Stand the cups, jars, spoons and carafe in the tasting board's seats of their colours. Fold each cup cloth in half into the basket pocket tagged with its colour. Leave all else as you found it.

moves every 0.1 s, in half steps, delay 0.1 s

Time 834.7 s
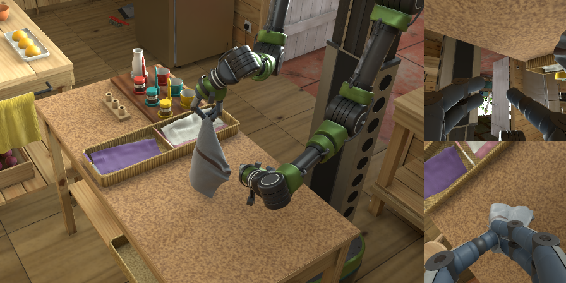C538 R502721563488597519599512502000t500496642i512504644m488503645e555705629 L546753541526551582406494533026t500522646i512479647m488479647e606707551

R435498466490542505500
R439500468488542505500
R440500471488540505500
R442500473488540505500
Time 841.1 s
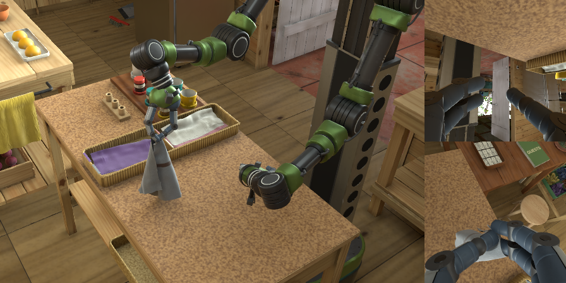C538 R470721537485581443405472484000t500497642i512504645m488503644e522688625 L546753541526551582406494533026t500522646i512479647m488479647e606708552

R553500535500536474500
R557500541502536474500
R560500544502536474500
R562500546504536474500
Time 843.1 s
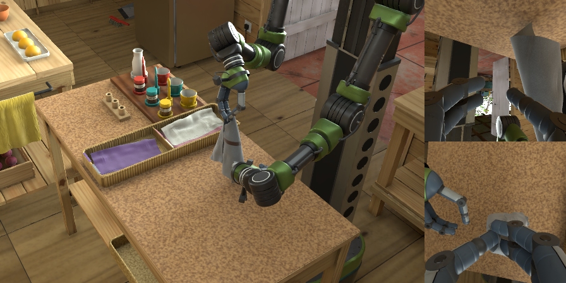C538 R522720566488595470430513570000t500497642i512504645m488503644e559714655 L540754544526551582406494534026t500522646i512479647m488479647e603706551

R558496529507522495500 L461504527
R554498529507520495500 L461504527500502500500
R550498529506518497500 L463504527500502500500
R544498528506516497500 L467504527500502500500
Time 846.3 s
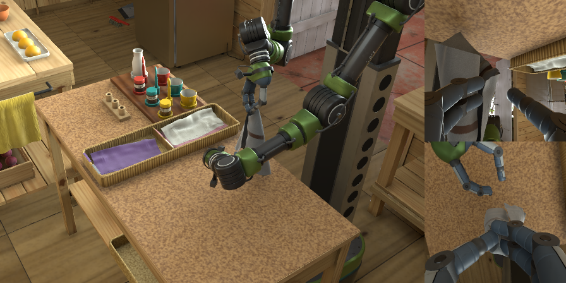C538 R540720576487597481449510586000t500497642i512504645m488503644e568716666 L522756561531551580408494539027t500523646i512479647m488478647e590701554

L515492513
L522490520
L526488524m500501500
L530490529
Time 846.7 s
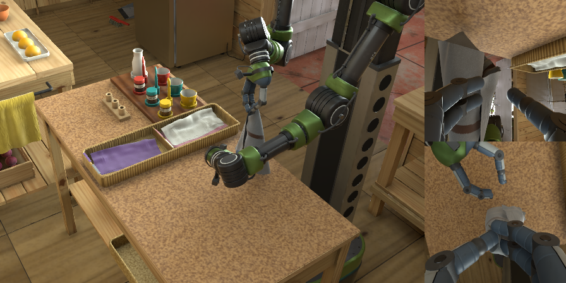C538 R539720576487597481449510586000t500497642i512504645m488503644e568716666 L524756563531551580408494539027t500523646i512479647m488478647e593703555

L529490531
R502500502 L527492531500500500500
L524494528t500499500i500501500m500501500
L518496526
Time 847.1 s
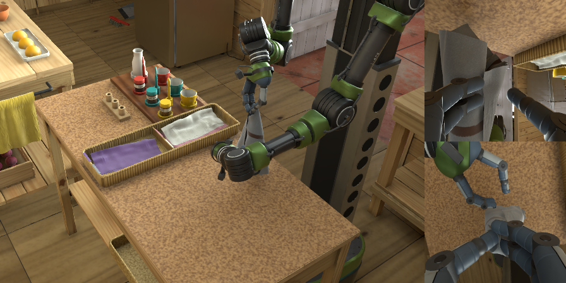C538 R540720576487597481449510586000t500497642i512504645m488503644e568716666 L529754567531551580408494539027t500523646i512479647m488479647e599707560

L514498525
L510500527
L506502527t500499500i500501500m500501500
L504502526
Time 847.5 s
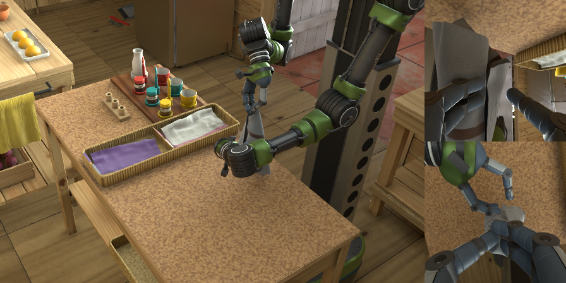C538 R540720576487597481449510586000t500497642i512504645m488503644e568716666 L531754571531551580408494539025t500522646i512479647m488480647e602709563

L502500526
L500502524
L498502524t500499500i500501500
L496504522
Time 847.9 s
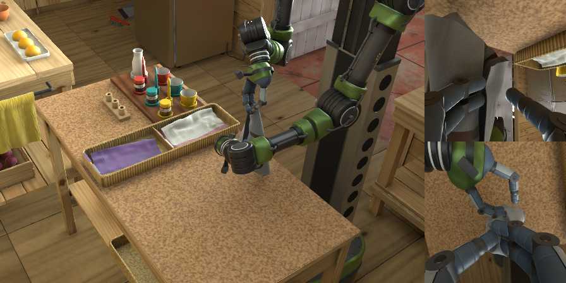C538 R540720576487597481449510586000t500497642i512504645m488503644e568716666 L531755575531551580408494539024t500521646i512480647m488480647e604710565

L496506520
L497506516
L497506514
L499502510
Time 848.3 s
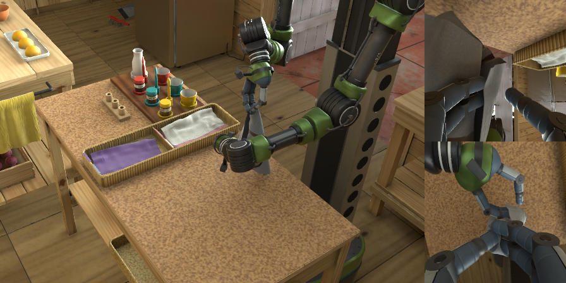C538 R540720576487597481449510586000t500497642i512504645m488503644e568716666 L530756578531551580408494539022t500520645i512481647m488480647e604710566

hold
hold
hold
hold
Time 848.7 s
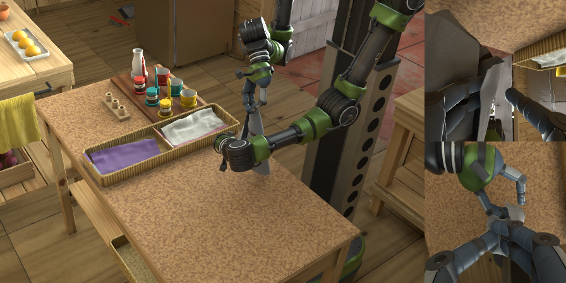C538 R540720576487597481449510586000t500497642i512504645m488503644e568716666 L530756579531551580408494539022t500520645i512481647m488480647e604710566

hold
hold
hold
hold
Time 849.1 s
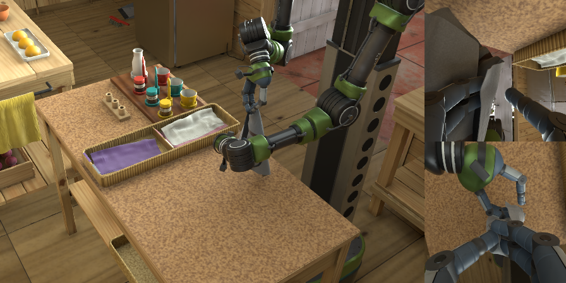C538 R540720576487597481449510586000t500497642i512504645m488503644e568716666 L530756579531551580408494539022t500520645i512481647m488480647e604710566

hold
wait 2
L502500500t500498500i500501500m500501500
L502502500t500493498i500505499m500505499
L502504498t500498500i500501500m500501500
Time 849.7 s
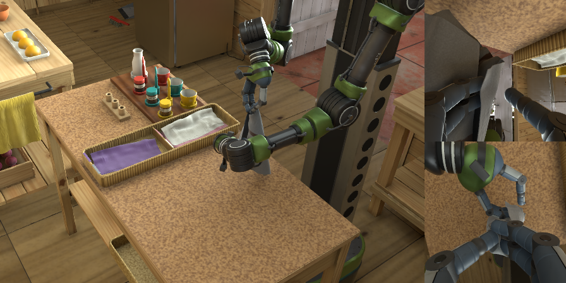C538 R540720576487597481449510586000t500497642i512504645m488503644e568716666 L530756579531551580408494539021t500519645i512481647m488481646e604710566

L504504498t500493497i500506498m500506498
L504504496t500499501i500502501m500502501
L506502499t500497501i500504501m500504501
L508502499i500503501m500503501
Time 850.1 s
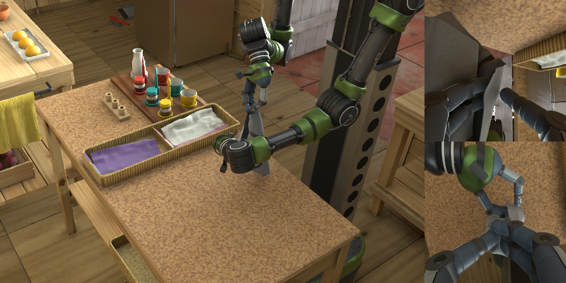C538 R540720576487597481449510586000t500497642i512504645m488503644e568716666 L530757578531551580408494539012t500514644i512486646m488485646e604710566

Lt500500501i500501500m500501500
L506500501t500493498i500506498m500506498
Lt500498500i500502500m500503500
Lt500495498i500504499m500504499
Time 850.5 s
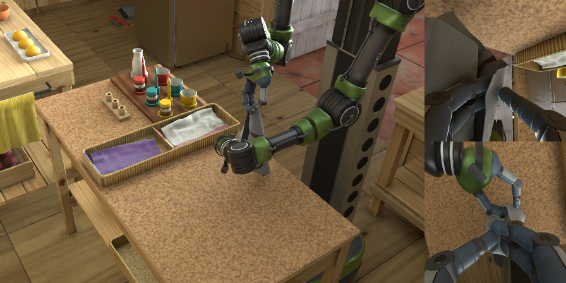C538 R540720576487597481449510586000t500497642i512504645m488503644e568716666 L531757578531551580408494539004t500511645i512489646m488489646e604711566

Lt500499501i500502501m500501501
Lt500497501i500504501m500504501
Li500504500
Lt500496500i500505500m500505500
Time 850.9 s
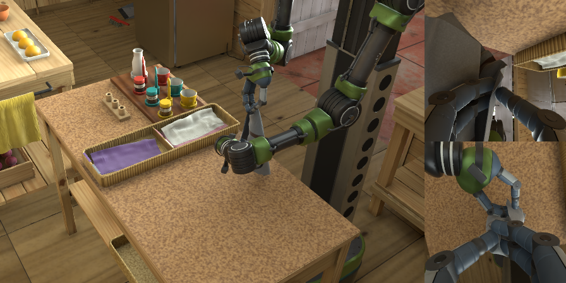C538 R540720576487597481449510586000t500497642i512504645m488503644e568716666 L531757578531551580408494539000t500508645i512492647m488492647e605711566

Lt500495500i500506500m500506500
Lt500494500m500507500
Lt500494498i500505498m500506498
Lt500484492i500513494m500513494
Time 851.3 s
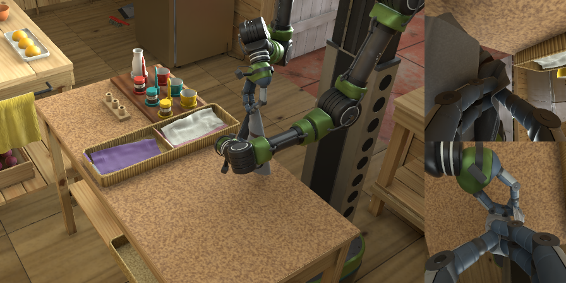C538 R540720576487597481449510586000t500497642i512504645m488503644e568716666 L531757578531551580408494539000t500507647i512495648m488494649e605711566

Lt500476486i500519490m500520489
Lt500475486i500520490m500521489
hold
hold
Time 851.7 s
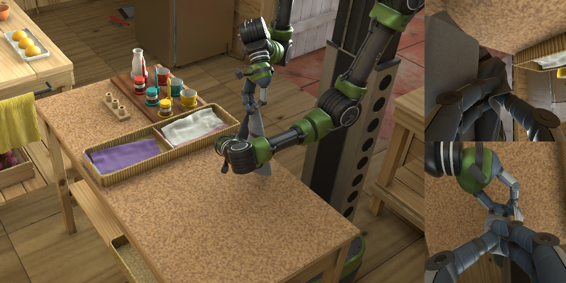C538 R540720576487597481449510586000t500497642i512504645m488503644e568716666 L531757578531551580408494539000t500505646i512497647m488495648e605711566

hold
hold
hold
hold
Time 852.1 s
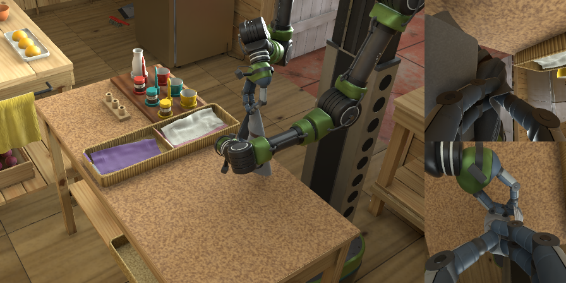C538 R540720576487597481449510586000t500497642i512504645m488503644e568716666 L531757578531551580408494539000t500505646i512497647m488495648e605711566

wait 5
R502498502498496500500 L500500500498500502500
R502498502498492502500 L498498498
R502500502496490502500 L495498493496500502500
R502500502496488502500 L493496491
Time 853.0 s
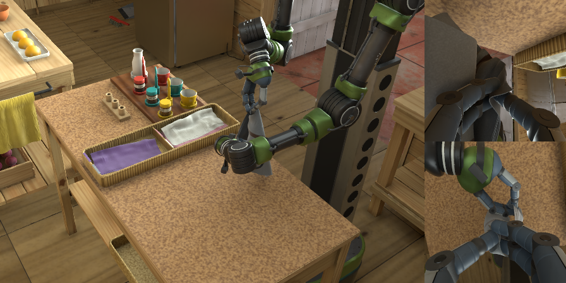C538 R540720576487597479447511584000t500497642i512504645m488503644e568716667 L531757578531552580408494539000t500505646i512497647m488495648e605711566

R500500502494486501500 L491496489496500502500
R500500502494482501500 L491496487496500504500
R500500502494480503500 L491496483494500503500
R502500500492478503500 L492494479494500503500
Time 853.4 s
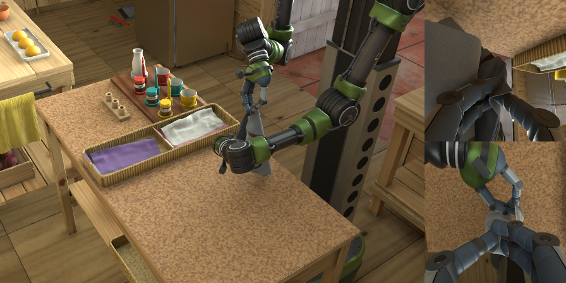C538 R539720576488596476441513579000t500497642i512504645m488503644e569717668 L529757576530554579408494539000t500505646i512498647m488495648e603710565

R500502500491478505500 L492494477494500503500
R500502500490476505500 L494494475494500503500
R500502498489474507500 L494494473492500503500
R500502498487470507500 L495494469492498503500
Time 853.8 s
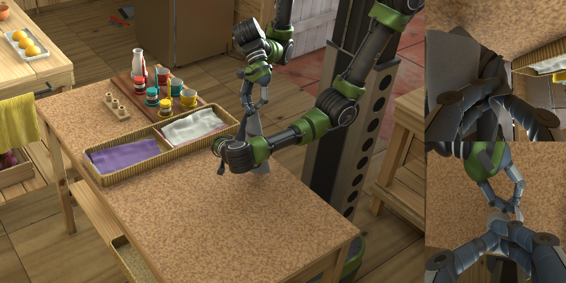C538 R539720576489595469431515570000t500497642i512504645m488503644e569717669 L528756572529557577408493540000t500505646i512498647m488495648e602709564

R500502498487468509500 L495494467490498505500
R498504496485468511500 L497494468490500505500
R500504496485468511500 L497492468490500505500
R499504494483468513500 L497492470490500505500
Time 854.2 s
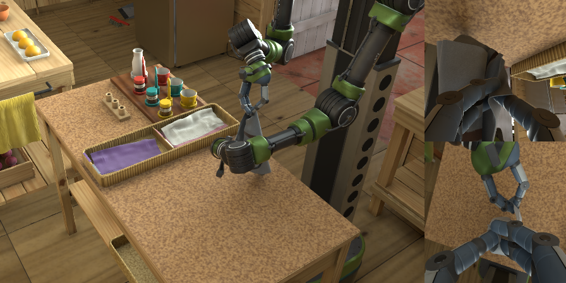C538 R539721575490592461419515556000t500497641i512503645m488503644e569717670 L527756567527562574408493539000t500505646i512498647m488495648e601709562

R501502494483466515500 L497490470490500505500
R499502494480466516500 L497490470490500505500
R499502494480466518500 L497490470488500505500
R497502494478468520500 L497492470488498505500
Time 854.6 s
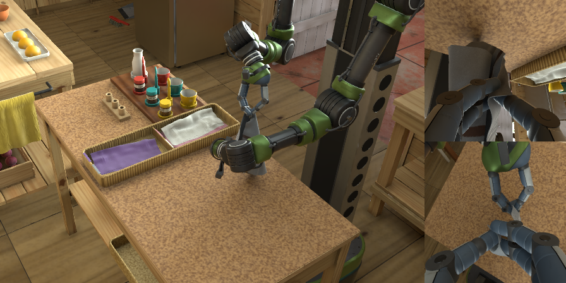C538 R539722573491586451409513539000t500497641i512503645m488503644e570717671 L526754561525566570408493540000t500505646i512498647m488495648e601708561

R499502494478468520500t500512494 L497490470488498505500
R499502494478468522500 L497488470489498507500
R499502492480468524500 L497486470489500507500
R499502492480470524500 L499486470487500507500
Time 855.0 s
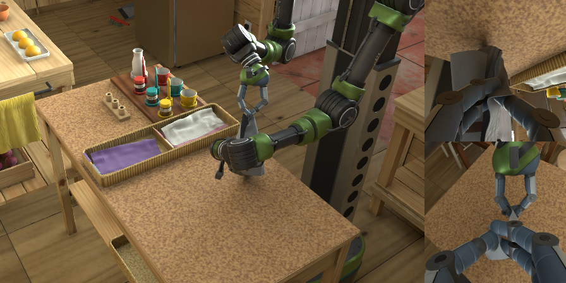C538 R538722572491579439402506521000t500497642i512503645m488504645e571717672 L525753556522572566408492539000t500505646i512498647m488495648e601708560

R499502490482470526500m500488494 L499488472488500505500
R499502490482470526500 L497488470488498505500
R497502488486472527500 L495488469488498505500
R495504488488472527500 L493486467487498507500
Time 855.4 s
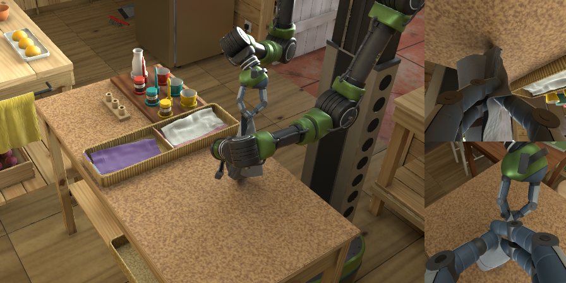C538 R538722570492571430400492504000t500497642i512503645m488504645e572717673 L524751551520576561408492539000t500505646i512498647m488495648e601708559

R493504485490474527500 L493486465485500507500
R491502483489474529500 L491484465485500507500
R490502481491476529500 L489484463485500507500
R492500479491476529500 L489484463487498507500
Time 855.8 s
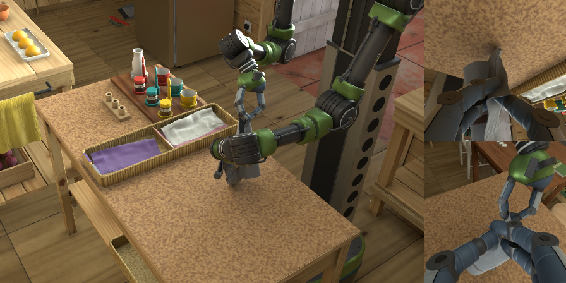C538 R536723567492565425403477491000t500497642i512503644m488504645e571717672 L522749545516582556408492539000t500505646i512498647m488495648e600707558

R490500477493476530500 L487484461487498507500
R490500475493476530500 L486482459485498507500
R488500475495478530500 L486482459485500507500
R488502475497478532500 L486484459485500507500
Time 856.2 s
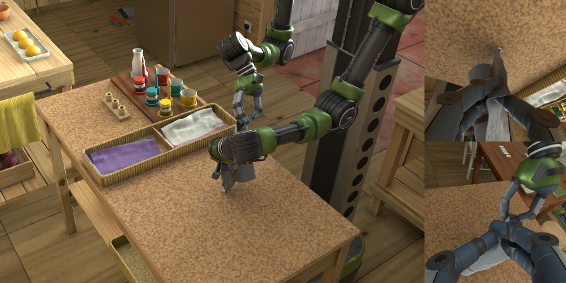C538 R534723563492561421410461479000t500497642i512503644m488504645e569717669 L520747539513586550408491539000t500505646i512498647m488495648e599706556

R488500473497480532500 L486486459487500507500
R489500471499480532500 L486484459487498507500
R489502471501480530500 L486484459487498507500
R487502469501480530500 L488484459487498507500
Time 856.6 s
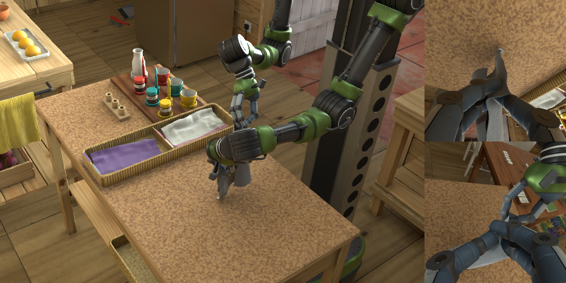C538 R532723558490559420421446470000t500497642i512503644m488504645e566716665 L517745532509590544409490539000t500505646i512498647m488495648e597704553

R487502471503480530500 L488482459488498505500
R487502471503482530500 L488482459488498505500
R487500471503482532500 L487484461488500505500
R489500471503482532500 L487484461488500505500
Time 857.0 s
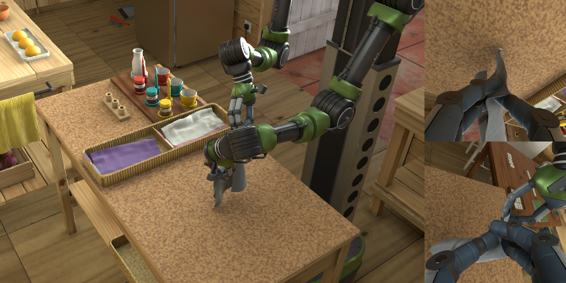C538 R529724553489558420435435461000t500497642i512503644m488504645e564716660 L515743524506592538409490539000t500505646i512498647m488495648e595703551

R491498471503482532500 L487484463488500505500
R490498473503482530500 L489484465490498505500
R490498473505482531500 L491484467490498505500
R490498475505484529500 L491484469490498505500
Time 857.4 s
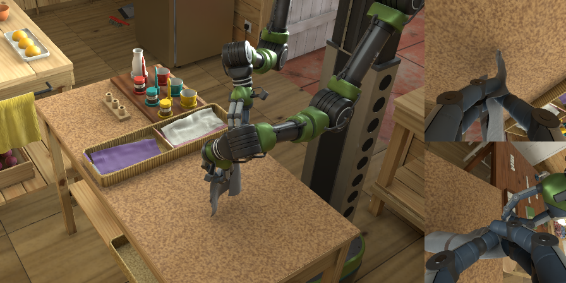C538 R527724548487558420451426454000t500497642i512503644m488504645e562715655 L512741518503595532409490539000t500505646i512498647m488495648e593701548

R493498483504488522500 L494488477
hold
L500496496498500502500
hold
